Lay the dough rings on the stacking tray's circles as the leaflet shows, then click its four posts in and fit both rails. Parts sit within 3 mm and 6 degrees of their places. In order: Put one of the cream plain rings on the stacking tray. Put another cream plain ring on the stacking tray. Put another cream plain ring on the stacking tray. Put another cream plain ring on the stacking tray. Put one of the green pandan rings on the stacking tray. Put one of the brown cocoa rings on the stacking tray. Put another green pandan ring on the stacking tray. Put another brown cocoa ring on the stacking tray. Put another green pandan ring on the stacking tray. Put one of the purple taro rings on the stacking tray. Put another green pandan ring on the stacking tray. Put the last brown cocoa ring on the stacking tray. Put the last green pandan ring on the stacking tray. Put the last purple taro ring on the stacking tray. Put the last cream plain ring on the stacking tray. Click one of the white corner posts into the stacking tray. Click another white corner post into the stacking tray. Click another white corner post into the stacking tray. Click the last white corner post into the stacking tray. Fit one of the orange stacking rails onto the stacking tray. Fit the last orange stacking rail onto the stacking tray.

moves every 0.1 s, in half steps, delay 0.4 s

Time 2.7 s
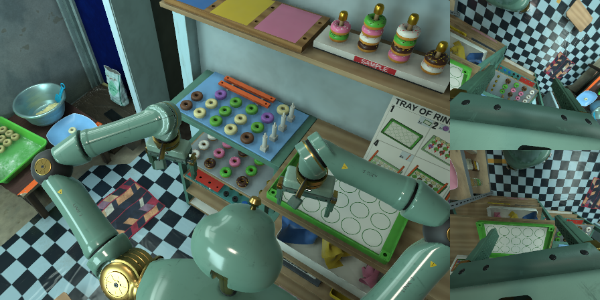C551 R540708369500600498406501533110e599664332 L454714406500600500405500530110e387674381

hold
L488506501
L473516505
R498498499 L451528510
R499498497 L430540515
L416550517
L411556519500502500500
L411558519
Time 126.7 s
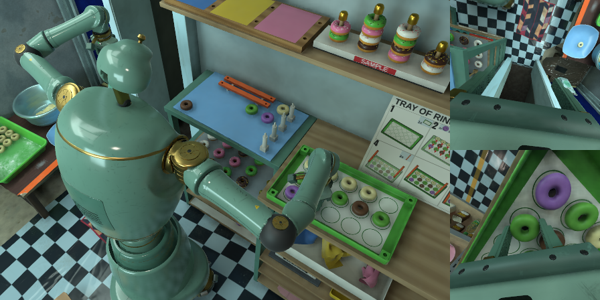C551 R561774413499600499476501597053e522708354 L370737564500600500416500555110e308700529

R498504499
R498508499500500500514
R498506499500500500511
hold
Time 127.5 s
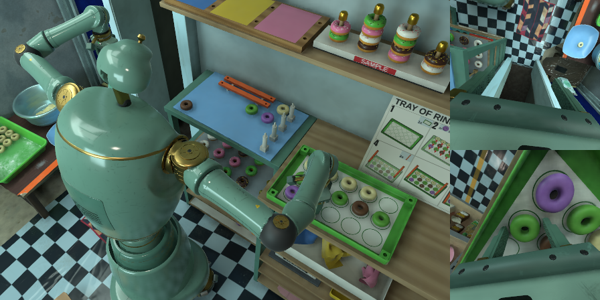C551 R560776413499600499476501597064e522708354 L370737564500600500416500555110e308700529

R482454514
R465456536500498500504
R446466556
R433478570500498500500e526506528
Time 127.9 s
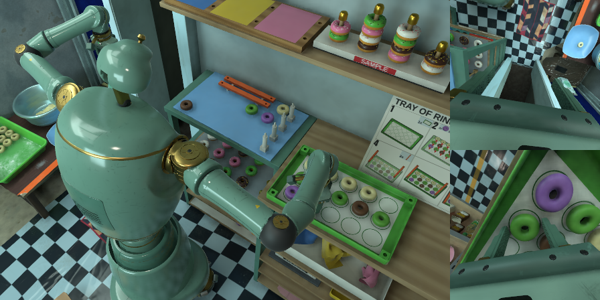C551 R560773413499600499476501597064e522707354 L370737564500600500416500555110e308700529

R428488576
R426494580499496502500
R424498579
R423498576502498501500
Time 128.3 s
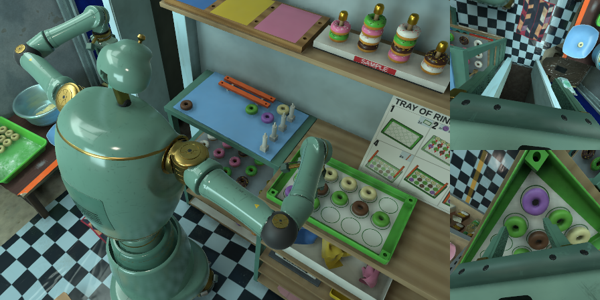C551 R553765420499600499476501597068e523706356 L370737564500600500416500555110e308700529

R422498578502498501500
R422498582502496501500
R422498582
R421496580501498503500
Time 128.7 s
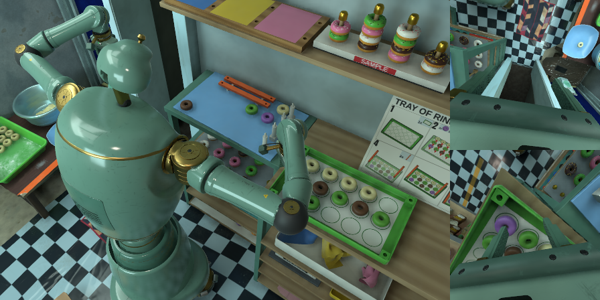C551 R535763439499600498473502596068e534707370 L370737564500600500416500555110e308700529

R421496580501496503500
R423498581
R424498579502498501500
R424498579502498501500
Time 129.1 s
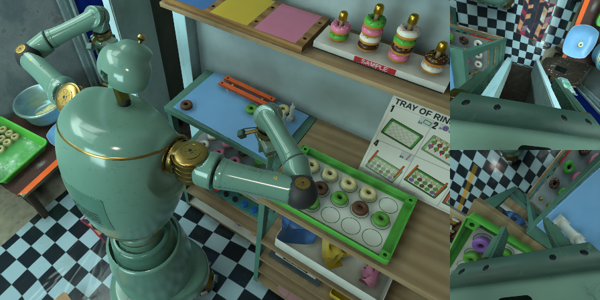C551 R519763457500600499472501596068e542708392 L370737564500600500416500555110e308700529

R423500581502496501500
R423502581
R424502583502498501500
R427500582502498501500
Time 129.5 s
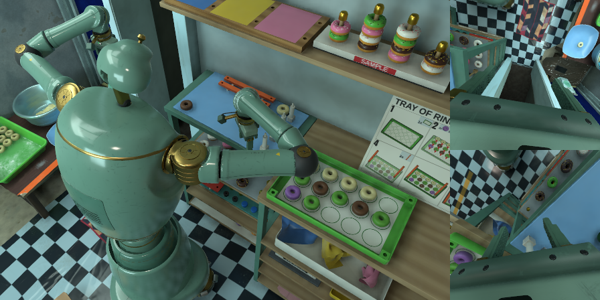C551 R502763474499600499470501595068e543707419 L370737564500600500416500555110e308700529

R427498582502496501500
R424498583
R424498583502498501500
R425498582502496501500e429504583
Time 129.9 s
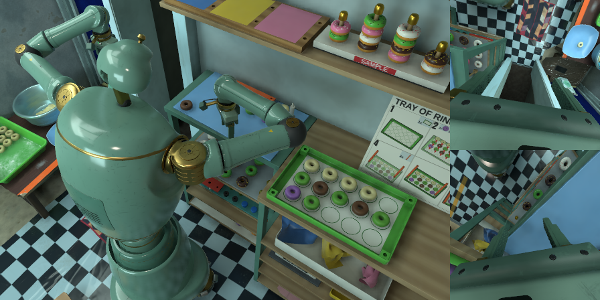C551 R487763490499600498468501595068e538706438 L370737564500600500416500555110e308700529

R425500582e423508576
R425500582503498499500e414508572
R425498582503498499500
R427498578
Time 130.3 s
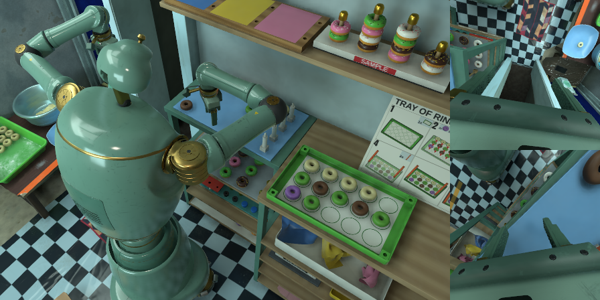C551 R469763510499600498466502594068e521705464 L370737564500600500416500555110e308700529

R442500565504498502500
R460500545
R482500524
hold
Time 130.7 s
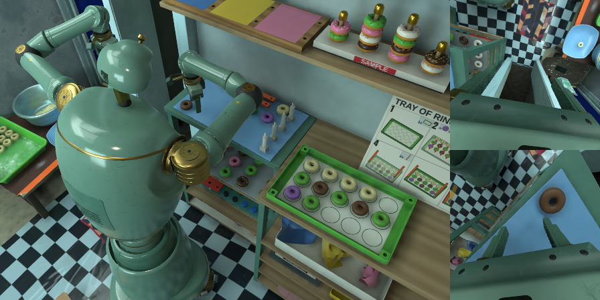C551 R452763527500600497464502593068e501706478 L370737564500600500416500555110e308700529

hold
hold
R500500500500498500500
hold
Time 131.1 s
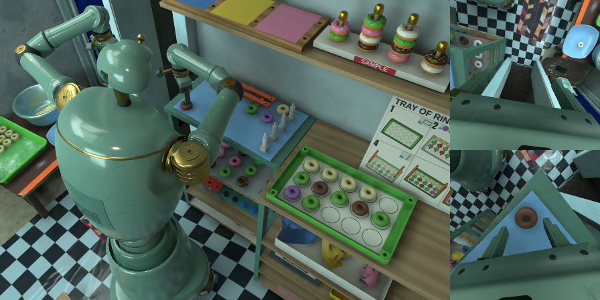C551 R445763535499600498464501593068e493706482 L370737564500600500416500555110e308700529

R500506500
R500518500
R501534498
R501548498
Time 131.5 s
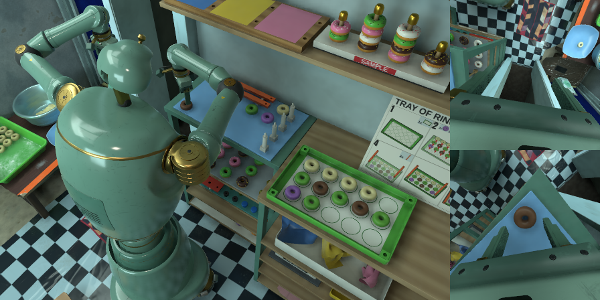C551 R445763535499600499463501593068e493706482 L370737564500600500416500555110e308700529

R501546498
R499530497
R498516499
hold
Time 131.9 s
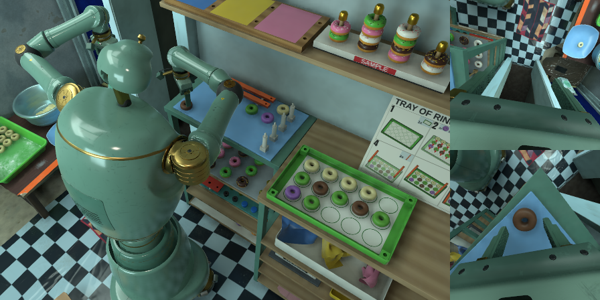C551 R445769535499600498463501593068e493711482 L370737564500600500416500555110e308700529

hold
R501498498500500500480
hold
hold
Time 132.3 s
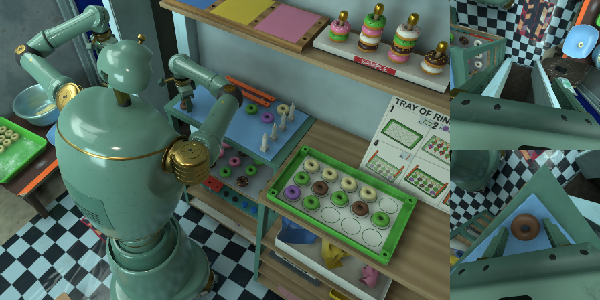C551 R445775535499600499463501593068e493714482 L370737564500600500416500555110e308700529

hold
R498496499500500500494
R498484499
R499466497
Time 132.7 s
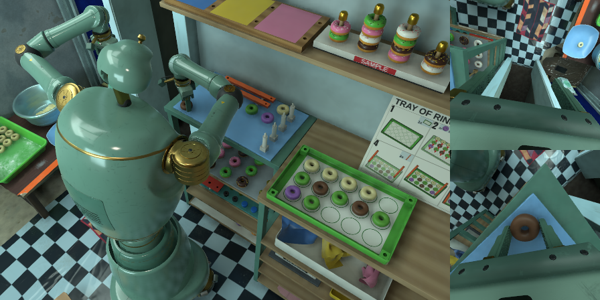C551 R445775535499600499463501593053e493714482 L370737564500600500416500555110e308700529

R506444492
R513432486
R515444483
R515464483
R510484489e512496494
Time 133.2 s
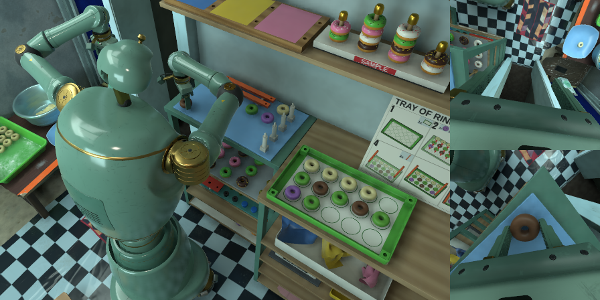C551 R445770535499600499463501593053e493711482 L370737564500600500416500555110e308700529

hold
R499500497
hold
R502496496
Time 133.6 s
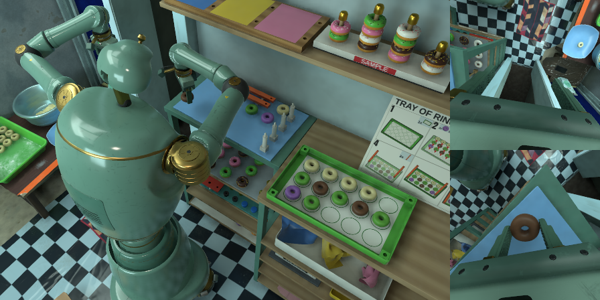C551 R448759531499600499463501593053e498704480 L370737564500600500416500555110e308700529

R515490487
R530482475
R550472455500502500500
R568464442
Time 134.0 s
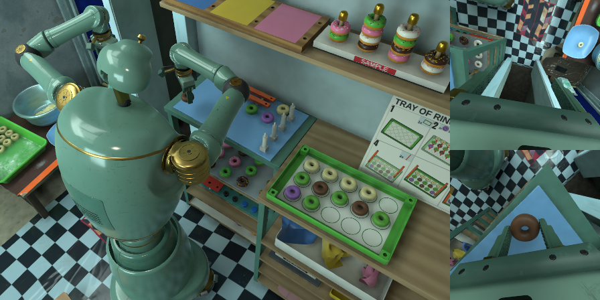C551 R448759531499600498463501593053e498704479 L370737564500600500416500555110e308700529

R580464436498502499500
R587468440498502499500e573482437
R591472444498502499500e572492430
R598478445498504499500e569494422
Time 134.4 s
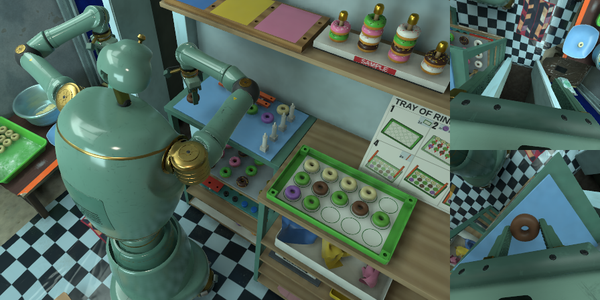C551 R456755524499600499463500593053e506701475 L370737564501600500416501555110e308700529

R600484449e561496420
R600488453e553504423
R604492459498502499500
R605496462
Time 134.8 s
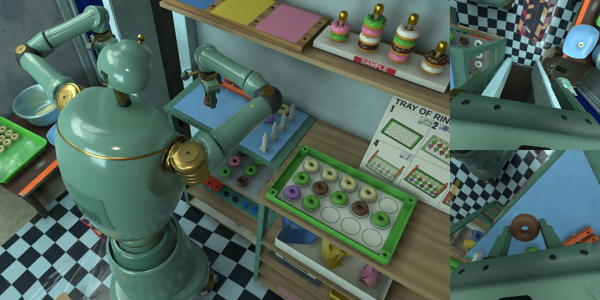C551 R476749512499600500465500594053e523697461 L370737564501600500416501555110e308700529

R604496459498502499500
R601496451498504499500
R597498447
R593500441500502500500
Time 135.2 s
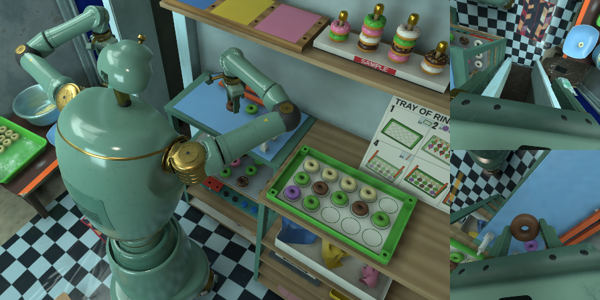C551 R500746501499600499467500594053e537698440 L370737564501600500416501555110e308700529

R589502432500502500500
R583500425e510520414
R576500421498504499500
R573500418
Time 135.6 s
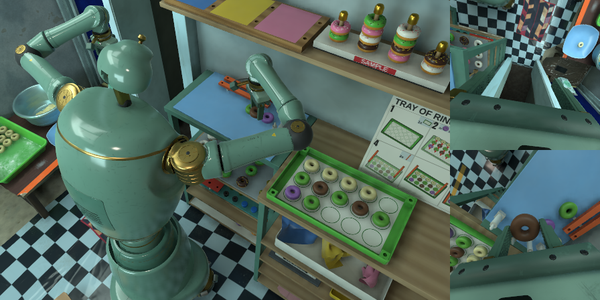C551 R522746490498600499468500595053e542700422 L370737564501600500416501555110e308700529

R569498413
R562496408500502500500
R557498405501504498500
R552500401
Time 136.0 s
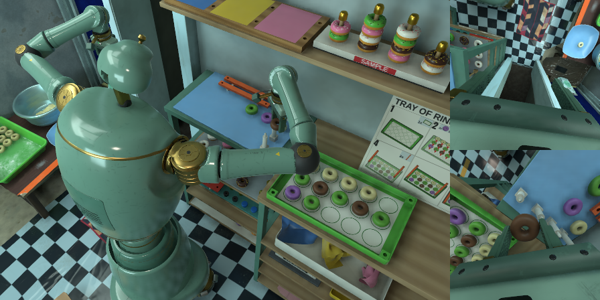C551 R539746473498600499470500596053e544703403 L370737564501600500416501555110e308700529

R549500399498502499500
R549500399
R548500401498504499500
R545500402
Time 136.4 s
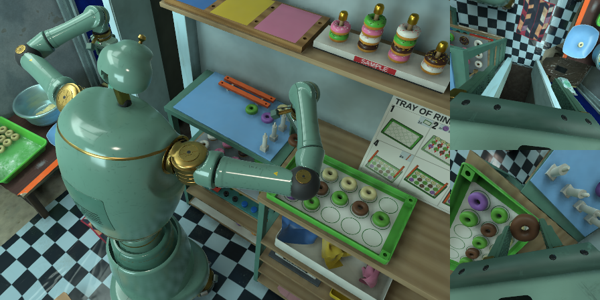C551 R552746453499600500472500596053e540705383 L370737564501600500416501555110e308700529

R545502402
R545506402500502500500
R544516404500504500500
R540530408
